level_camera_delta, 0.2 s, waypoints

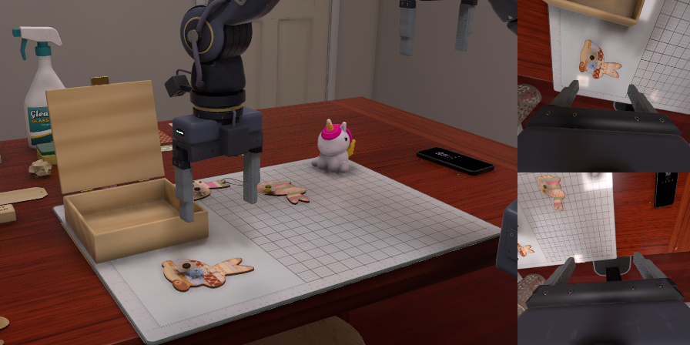R 288 148 1023, 0 100 0, 88 0 48, 110. L -48 322 768, 1 100 0, 79 0 61, 92. Camera 438, 0 34 94, 100 -1 0

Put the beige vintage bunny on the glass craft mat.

R500500500 L467539507501496501500
